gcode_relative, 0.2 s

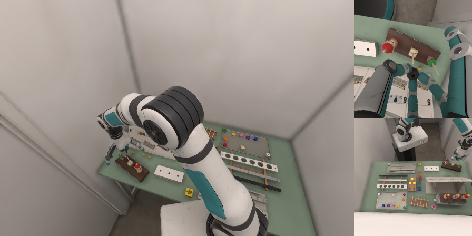R 466 396 196, 0 1 -100, 94 33 0, 19, tips 0 -16 146, 89 -29 145, 11 14 146, -11 15 146, -89 -29 145. Base. Camera 22 178 877, 69 -10 -72, -14 -99 0

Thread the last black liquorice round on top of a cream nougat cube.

G91 G1 X0.1 Y0.6 Z-11.6 A0.0 B0.0 C0.0 S4.0
